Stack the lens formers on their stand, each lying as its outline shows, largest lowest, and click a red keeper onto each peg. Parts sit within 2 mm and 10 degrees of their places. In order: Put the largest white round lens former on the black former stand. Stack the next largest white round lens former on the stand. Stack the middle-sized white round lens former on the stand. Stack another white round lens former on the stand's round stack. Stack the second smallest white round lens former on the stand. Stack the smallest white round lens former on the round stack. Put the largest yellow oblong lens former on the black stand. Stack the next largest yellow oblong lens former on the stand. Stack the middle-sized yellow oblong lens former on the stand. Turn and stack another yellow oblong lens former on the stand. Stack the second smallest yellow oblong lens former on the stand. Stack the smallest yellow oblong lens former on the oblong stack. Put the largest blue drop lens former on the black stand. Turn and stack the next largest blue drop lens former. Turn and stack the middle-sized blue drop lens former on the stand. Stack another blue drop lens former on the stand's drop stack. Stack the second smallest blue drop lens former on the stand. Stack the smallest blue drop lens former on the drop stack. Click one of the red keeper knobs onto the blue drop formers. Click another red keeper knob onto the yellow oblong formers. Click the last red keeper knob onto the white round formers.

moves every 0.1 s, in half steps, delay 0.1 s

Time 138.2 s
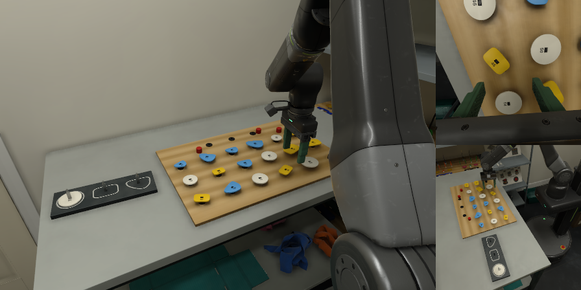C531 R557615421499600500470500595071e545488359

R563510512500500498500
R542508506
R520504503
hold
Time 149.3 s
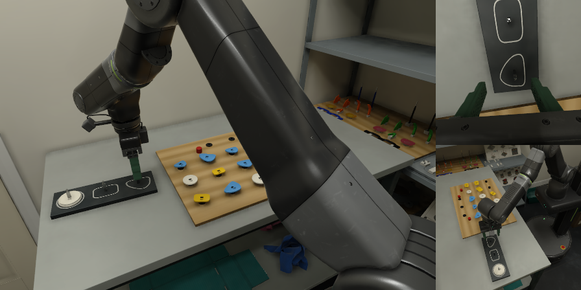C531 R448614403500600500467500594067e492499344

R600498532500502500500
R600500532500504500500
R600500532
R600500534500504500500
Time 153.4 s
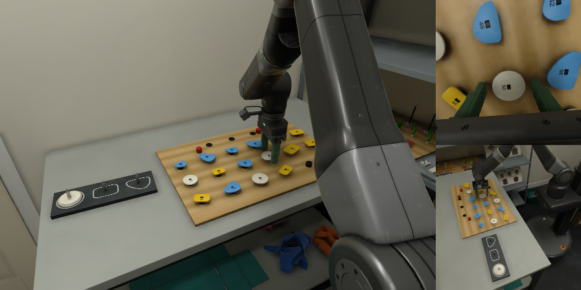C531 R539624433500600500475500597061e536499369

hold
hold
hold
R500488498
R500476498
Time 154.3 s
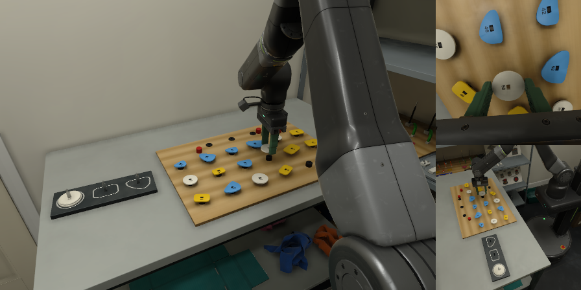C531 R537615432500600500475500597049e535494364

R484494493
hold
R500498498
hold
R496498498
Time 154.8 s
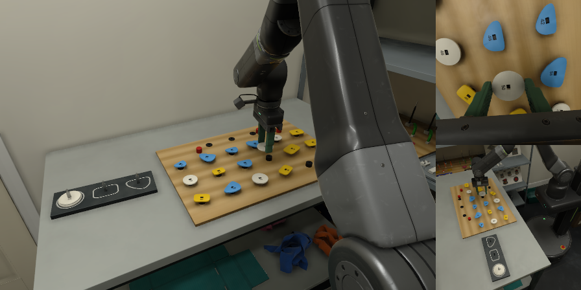C531 R535615432500600500475500597049e534494363

R480494493
R461490484
R437490476502498500500
R419490471
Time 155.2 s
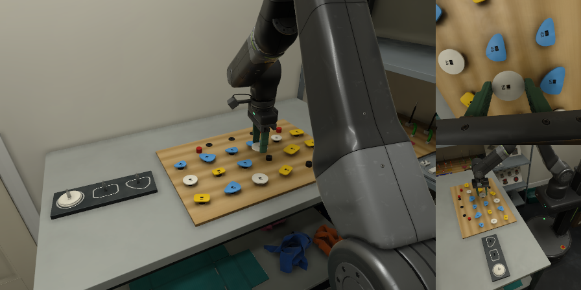C531 R529614430500600500475500597049e532493362

R408494467500498500500
R404498465498498502500
R404498465498496502500
R404498465
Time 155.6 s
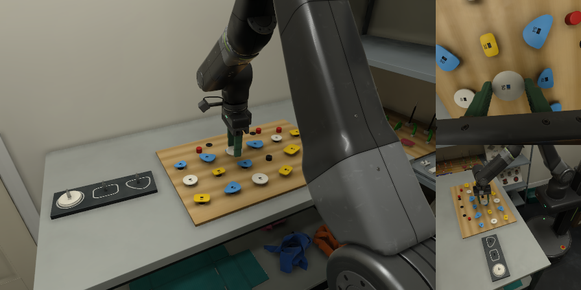C531 R509613423500600500473500596049e523491357

R402498464500498500500
R402500466500496500500
R404500467500496502500
R404498465500496502500
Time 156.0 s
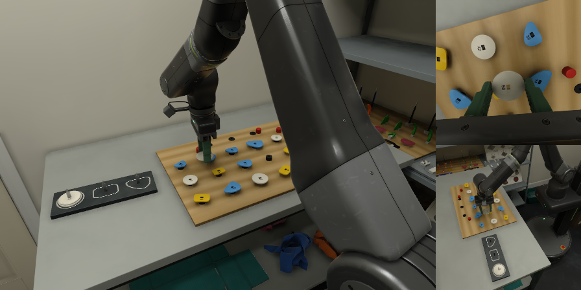C531 R486613416501600500470500595049e512492352

R404498465
R404498465500496500500
R404498467
R406500467500496502500
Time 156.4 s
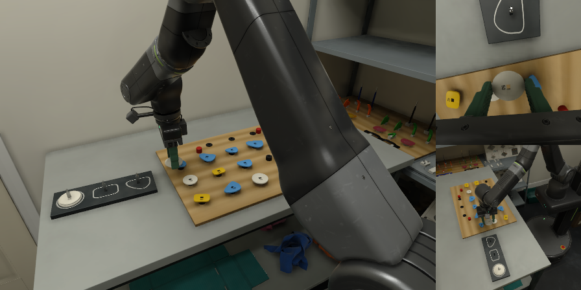C531 R465613409501600500468500595049e501495347

R406498467
R404498465500498502500
R404498465500496500500
R406500467
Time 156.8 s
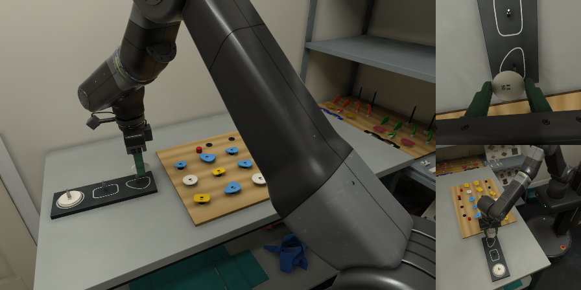C531 R443613401500600500466500594049e491499343

R406498467500498502500
R406498467500498502500
R404498467500496502500
R406500467
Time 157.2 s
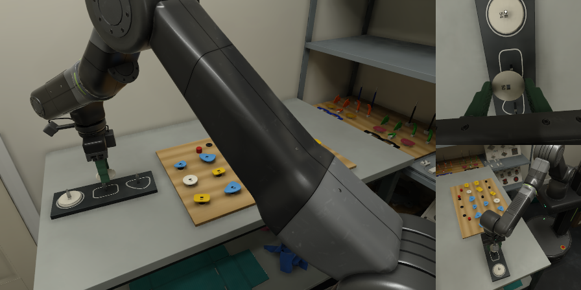C531 R421613394500600500464500593049e480507339

R412502469
R423508472
R445514479
R467514486
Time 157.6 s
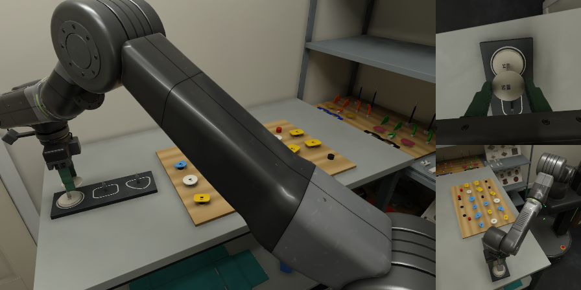C531 R402615388500600500463500593049e470517336

R488508495
R498502498
hold
hold
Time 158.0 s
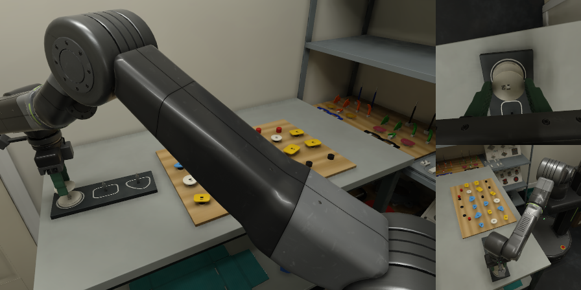C531 R399617387500600500463500593049e467521335

hold
hold
R504496500
R506496500
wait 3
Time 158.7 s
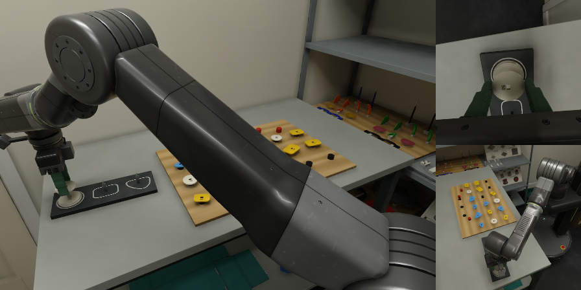C531 R399616387500600500463500593049e467520335

R502506500
R502516500500498498500
R502520500
R502520498
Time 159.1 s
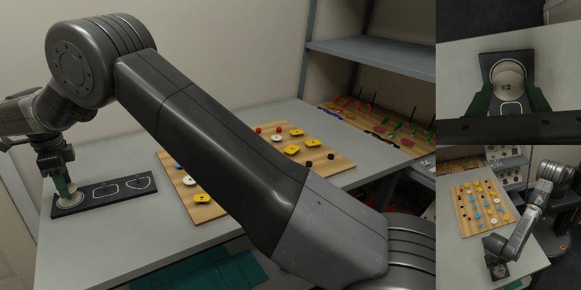C531 R399620387501600500462500592049e466523336

R502520498
R502522498
R502518500
R502508500500500502514
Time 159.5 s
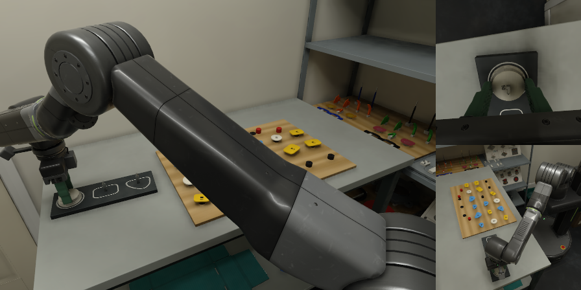C531 R399624387501600500462500592049e465524336

hold
R502498498
hold
hold
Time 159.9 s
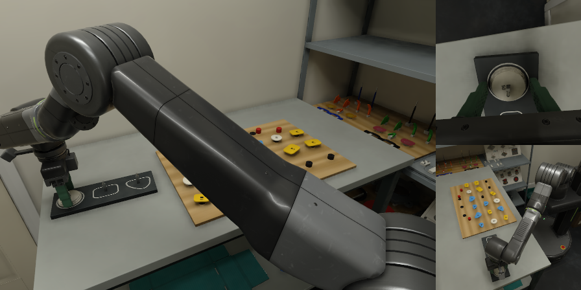C531 R399625387500600500462500592063e465525336

R502498500
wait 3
R504476498
R510454501
R536444504
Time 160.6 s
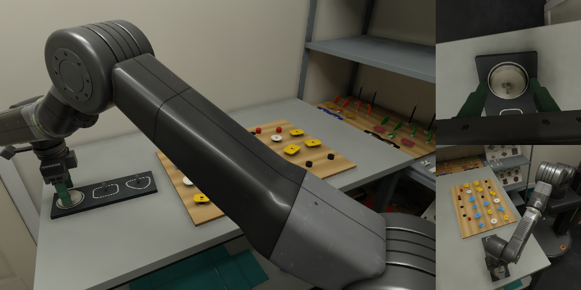C531 R400620388500600500462500592063e466522336

R566450508500502500500
R590468511500504500500
R603488514
R609498514500504498500
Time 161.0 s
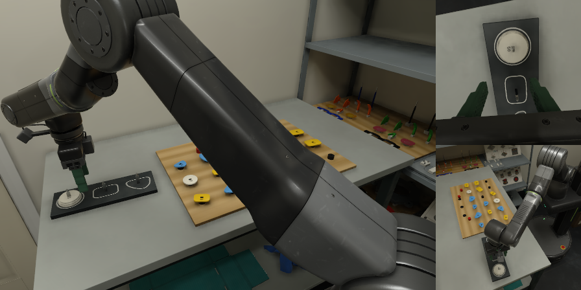C531 R418614390500600500464500593063e477508336

R609500514
R607500514500504500500
R607500514500504500500
R609498514500504500500
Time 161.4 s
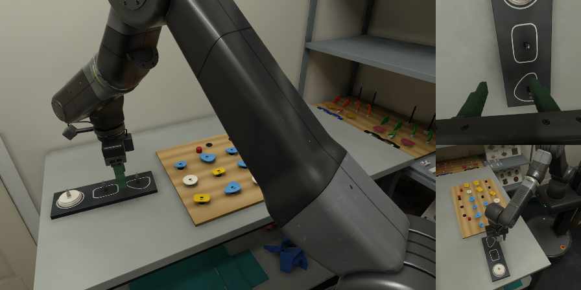C531 R439614393500600500466500594063e486500337

R609498514500504500500
R607500514500506498500
R607500514500506498500
R607500514500504500500
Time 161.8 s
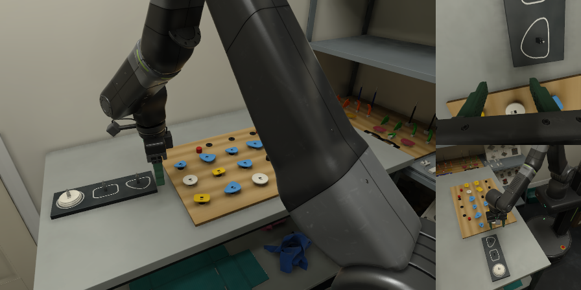C531 R462614396500600500470500595063e498492340

R607498514500504500500
R607500514500504498500
R609500514500504498500
R607500514500504500500
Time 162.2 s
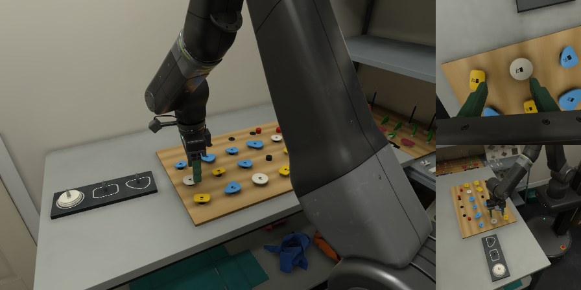C531 R489615399500600500473500596063e512486343

R607500512500504500500
R607502512
R605502514502504498500
R599508514
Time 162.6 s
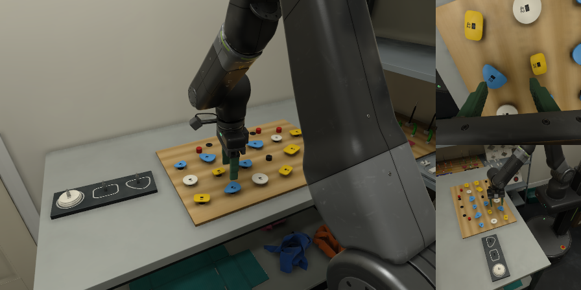C531 R513615402499600500476500597063e524484346

R590512511
R568512508
R546510505
R522504501
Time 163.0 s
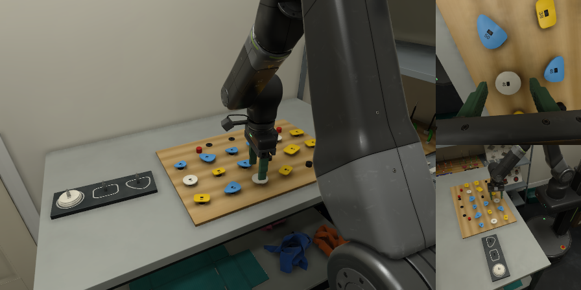C531 R528618404500600500476500597063e531484350

hold
R500498498
hold
hold
hold
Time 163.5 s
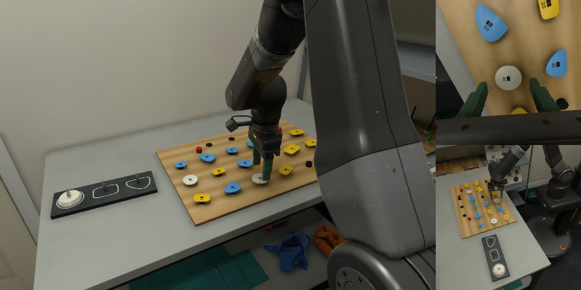C531 R529618404500600500476500597063e531484350

hold
R498500498
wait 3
R500510498
R500522498
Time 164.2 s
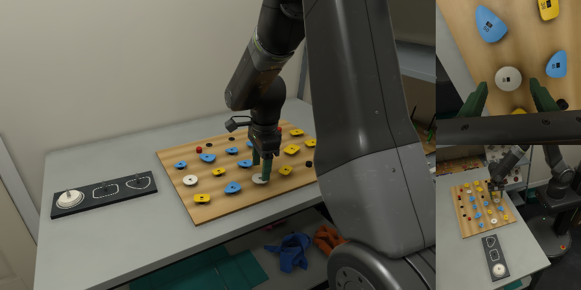C531 R529618404500600501476499597063e530485351

R500524498498502500500
R500520498
R500514500
R500508498
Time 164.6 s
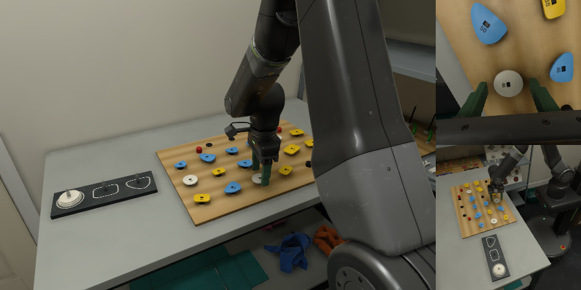C531 R529624404500600500477501597063e529488354

hold
hold
R500500498502500500479
hold
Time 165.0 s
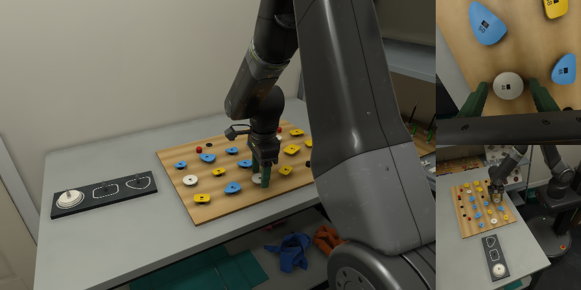C531 R529624404500600500477500597063e529488355

hold
hold
R502496500
R502488498
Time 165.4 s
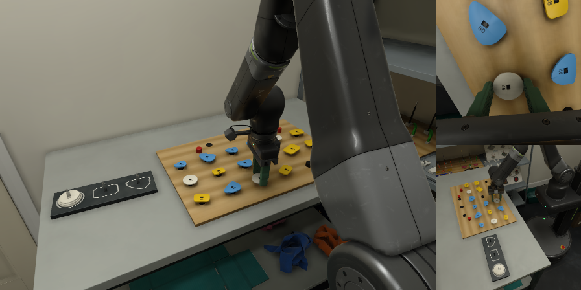C531 R529625404500600500477500597045e529488354

R500478498500500500496
R494462498
R490452497
R482464495
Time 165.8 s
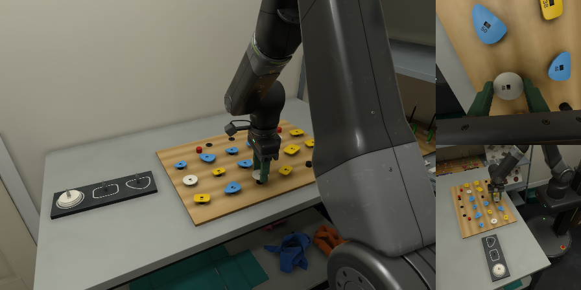C531 R528618404500600500477500597045e530484349

R476482495
R482494497
hold
hold
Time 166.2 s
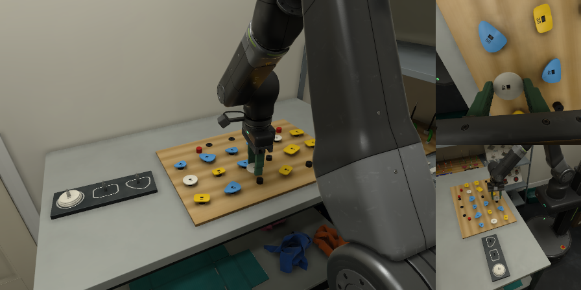C531 R524615404500600500477500597045e529483347

hold
R480494495
R456490492500498500500
R429490488
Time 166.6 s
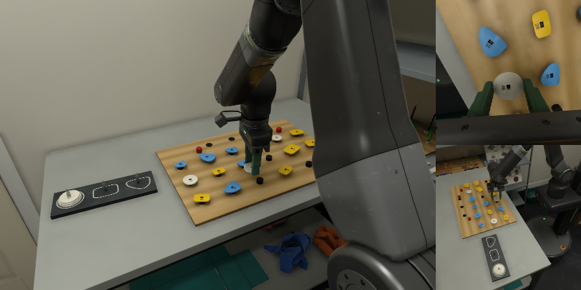C531 R519614403500600500477500597045e527483346

R411492485500498502500
R399496484500496502500
R397498482
R395498482500496500500
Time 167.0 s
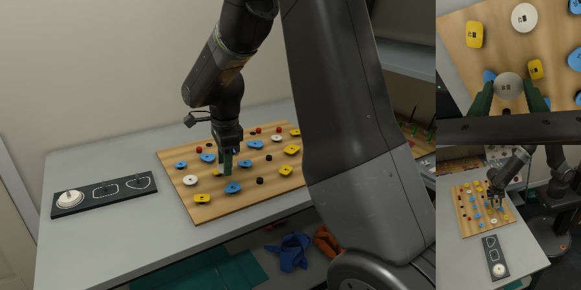C531 R501613401500600500475500597045e520484344

R395498482500496502500
R395500484500496502500
R395500484500496502500
R395498484500494500500
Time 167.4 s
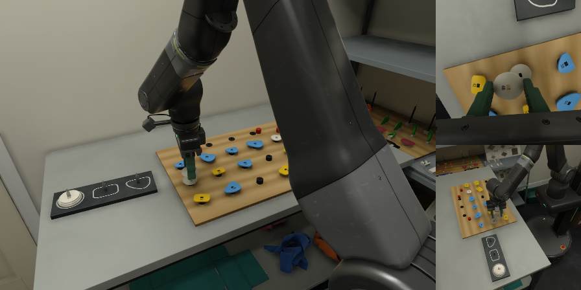C531 R474613397500600500472500596045e505488340

R397498484500494500500
R397498484500496502500
R395498484500496502500
R395500482500496502500
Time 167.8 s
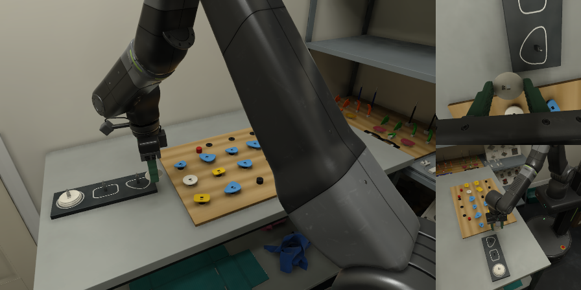C531 R453613394500600500468500595045e497492339

R397500482500496502500
R397498484500496502500
R397498484500496500500
R397498484500496500500
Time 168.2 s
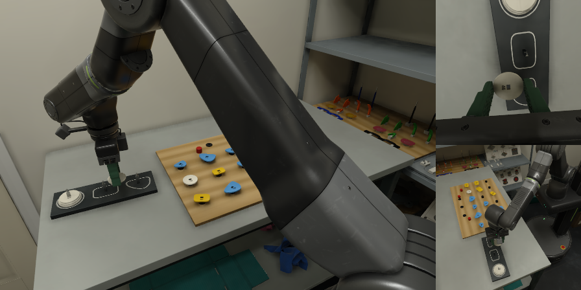C531 R427613391501600500465500594045e482503336

R397498484
R403502487500498502500
R415508487500498502500
R438514491
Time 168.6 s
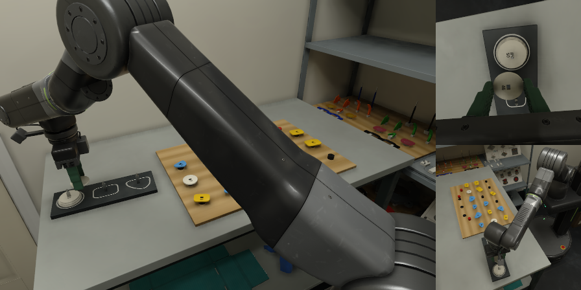C531 R405614388501600500463500593045e470516335

R462516492
R484510497
hold
hold
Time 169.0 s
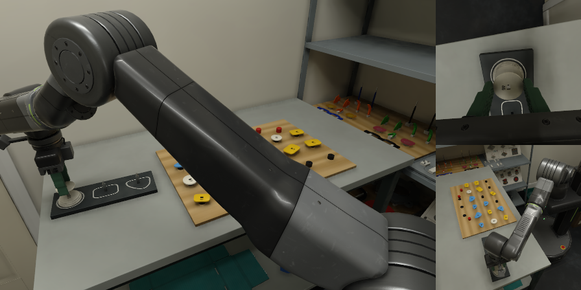C531 R399617387500600500463500593045e467521335

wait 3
R504498498
hold
R504496500
hold
hold
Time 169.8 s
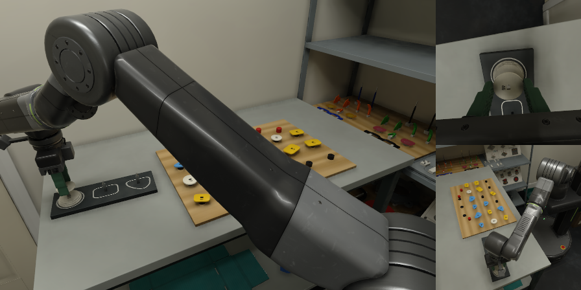C531 R400617387500600500463500593045e467521335

R502498498
R502502498
R502510498
R502516500
R502518500
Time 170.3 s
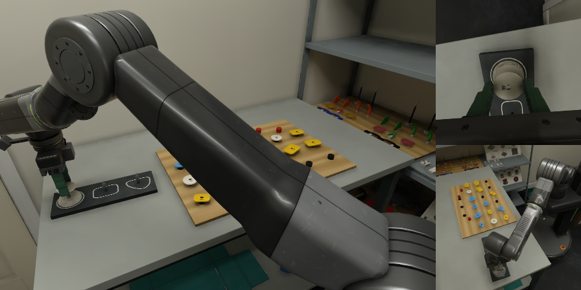C531 R400618387500600500463500593045e466522335

R502518500
R502518498
R502516498
R502510498
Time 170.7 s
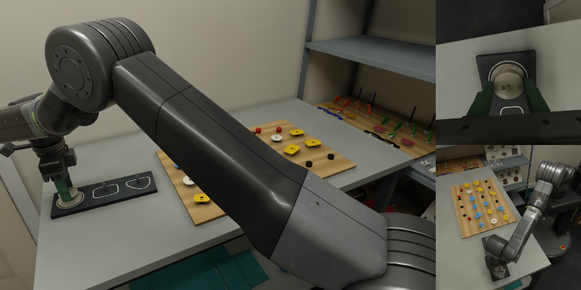C531 R399622387500600500463500593045e466523336

R502504500500500500514
R502500500500500500513
hold
hold
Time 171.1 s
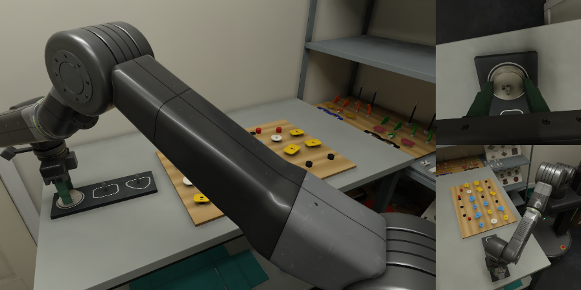C531 R399624387500600500463500593045e465525336

hold
hold
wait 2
R504476498
R510456501
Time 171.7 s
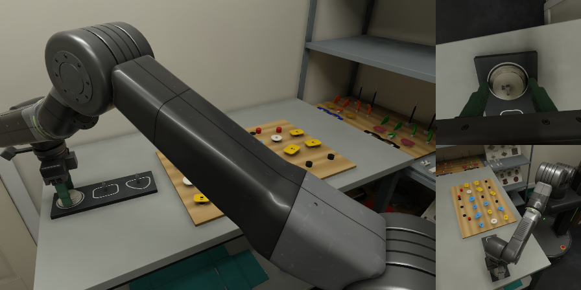C531 R399624387500600500463500593058e466523336

R538450506500498500500
R567456514500498500504
R589472519500498500500
R601490520500496500500
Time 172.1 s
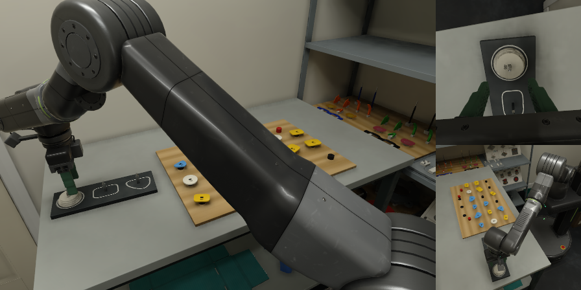C531 R407615389500600500463500593058e471515336

R605498520500496500500
R605500522500496500497
R605500522500496500500
R605500522500496500500
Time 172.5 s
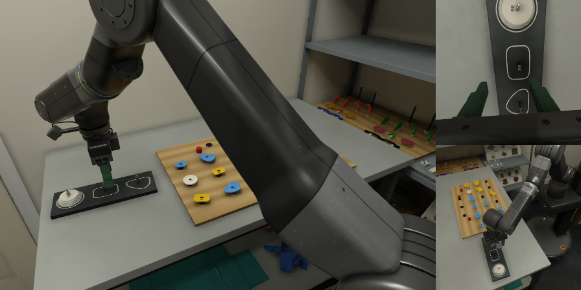C531 R432614394500600500459500591062e486501339

R605500520500496498500
R605500520500496498500
R603502522502496500500
R603504522
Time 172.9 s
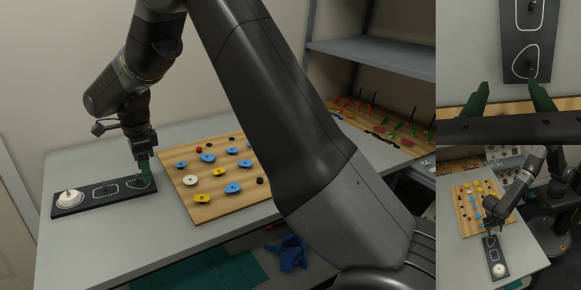C531 R455615399500600500457500590059e497494342

R597508519500498500500
R587512517
R565512514500498498500
R544510508
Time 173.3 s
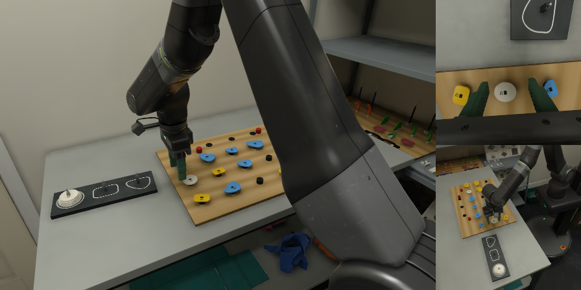C531 R473617402499600500455500589059e504492345

R522504503
hold
hold
hold
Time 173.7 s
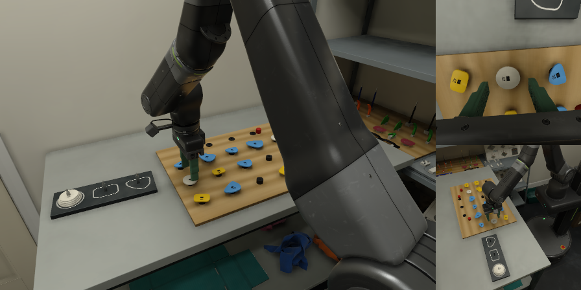C531 R479618404500600500455500589059e506491346

hold
hold
R500500498
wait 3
R502512498
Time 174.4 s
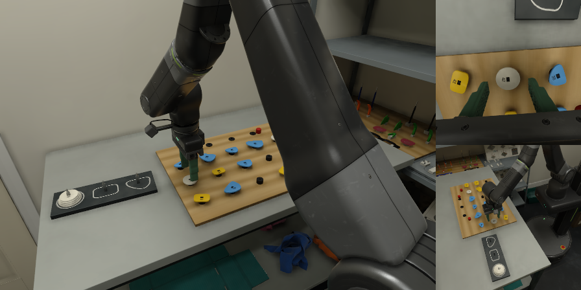C531 R479618404500600500455500589059e506492346

R500524498500502500500
R500524498
R502518498
R502512498
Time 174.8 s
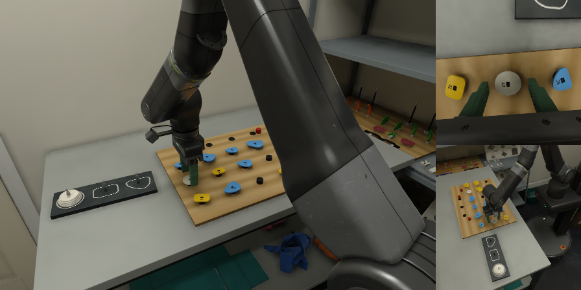C531 R479623403500600500455500590059e504494349

R502508498
hold
hold
R500500500500500500479
hold
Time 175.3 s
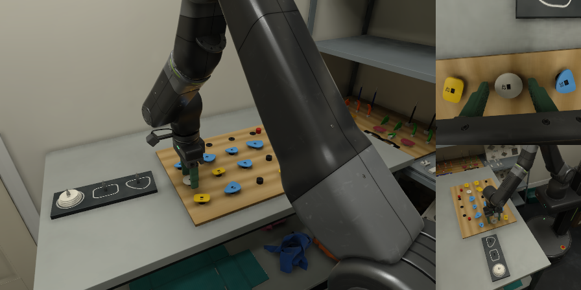C531 R479625403500600500455500590059e503495349

R502498498
hold
R502496498
R500488500
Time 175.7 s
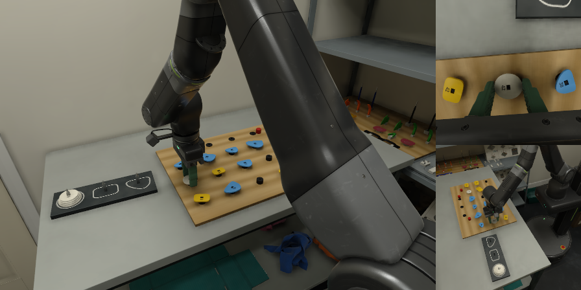C531 R479625403500600500455500590041e503495349

R500476500500500500496
R498462498
R492454496
R482464495
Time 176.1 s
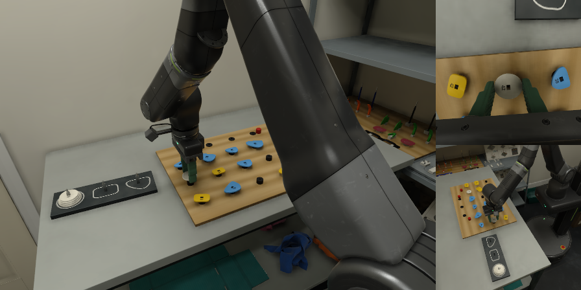C531 R479620403500600500455500590041e505492347

R478482495
R484494497
hold
R502498498500500502500
